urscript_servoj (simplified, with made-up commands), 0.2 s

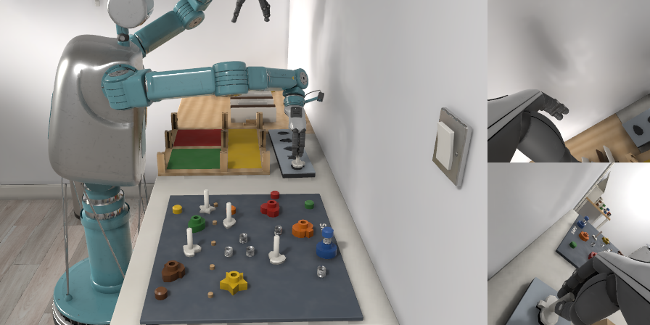R joints 114 25 -113 65 84 -109 144, 607 -315 70, 0 -3 -100, -32 -95 3, 2, tips 16 37 124, 22 55 125, 4 52 125. L joints 128 12 -55 73 66 -115 51, 561 81 413, 0 0 -100, -100 0 0, 96, tips 15 12 123, 21 -106 124, 4 -106 125. Torso joints 182. Base. Camera 103 -1614 652, 23 88 -41, 97 -25 0
right: servoj([1.9934, 0.4392, -1.9748, 1.1402, 1.4617, -1.8962, 2.5219])
right: rq_move(250)
right: set_thumb([0.016, 0.037, 0.124])
right: set_index([0.022, 0.055, 0.125])
right: set_middle([0.004, 0.052, 0.125])
left: servoj([2.2321, 0.2094, -0.9658, 1.2685, 1.1512, -2.0077, 0.8936])
left: rq_move(0)
left: set_thumb([0.015, 0.012, 0.123])
left: set_index([0.021, -0.106, 0.124])
left: set_middle([0.004, -0.106, 0.125])
set_torso([0.182])
set_base([0.000, 0.000, 0.0000])

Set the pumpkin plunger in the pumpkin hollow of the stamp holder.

right: servoj([1.9859, 0.4089, -1.9921, 1.1040, 1.4694, -1.9162, 2.5293])
right: rq_move(255)
right: set_thumb([0.018, 0.050, 0.119])
right: set_index([0.020, 0.042, 0.119])
right: set_middle([0.004, 0.050, 0.124])
left: servoj([2.2310, 0.2099, -0.9659, 1.2697, 1.1511, -2.0074, 0.8942])
set_base([0.000, 0.000, -0.0001])
